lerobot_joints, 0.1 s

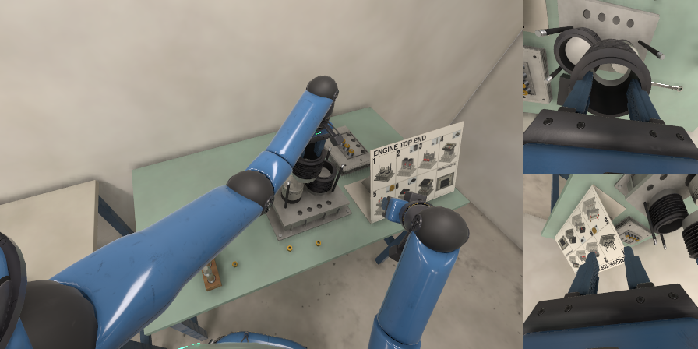R joints 8 0 142 0 -100 0, 490 -273 327, 67 -9 -74, 14 99 1, 40. L joints -24 57 51 0 -108 54, 664 -46 298, -1 0 -100, -50 86 1, 53. Torso joints 802. Base. Camera 108 11 881, 61 10 -79, 17 -99 0
{"right_j1.pos": 7.9, "right_j2.pos": 0.4, "right_j3.pos": 142.4, "right_j4.pos": 0.2, "right_j5.pos": -100.4, "right_j6.pos": 0.4, "right_grip.pos": 42, "left_j1.pos": -24.1, "left_j2.pos": 57.1, "left_j3.pos": 51.0, "left_j4.pos": 0.1, "left_j5.pos": -108.4, "left_j6.pos": 54.3, "left_grip.pos": 56, "t1.pos": 801.7, "forward.pos": 0.0, "left.pos": 0.0, "turn_left.pos": 0.0}

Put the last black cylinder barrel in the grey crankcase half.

{"right_j1.pos": 7.9, "right_j2.pos": 0.1, "right_j3.pos": 142.8, "right_j4.pos": 0.1, "right_j5.pos": -100.4, "right_j6.pos": 0.4, "right_grip.pos": 42, "left_j1.pos": -22.7, "left_j2.pos": 52.6, "left_j3.pos": 60.1, "left_j4.pos": 0.6, "left_j5.pos": -112.7, "left_j6.pos": 53.1, "left_grip.pos": 76, "t1.pos": 802.2, "forward.pos": 0.0, "left.pos": -0.1, "turn_left.pos": 0.0}
